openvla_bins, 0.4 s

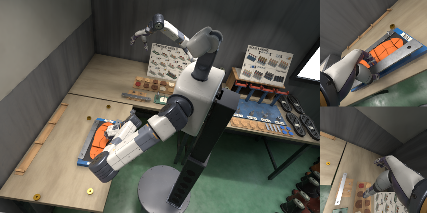R -141 -406 1329, -16 72 68, -89 -41 22, 96, tips 15 -12 123, 21 106 124, 4 106 125, -13 107 122, -28 104 102. L -287 190 1198, -21 71 67, 97 21 8, 27, tips 15 -25 124, 24 -67 125, 6 -67 126, -10 -43 56, -22 -42 51. Camera 1066, 16 -72 -68

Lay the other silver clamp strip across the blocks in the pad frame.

128 128 128 128 128 128 255 128 128 128 128 128 128 128 128 128 128 128 128 128 128 128 129 131 127 125 129 130 33 128 128 128 128 128 128 128 128 128 128 128 128 128 128 128
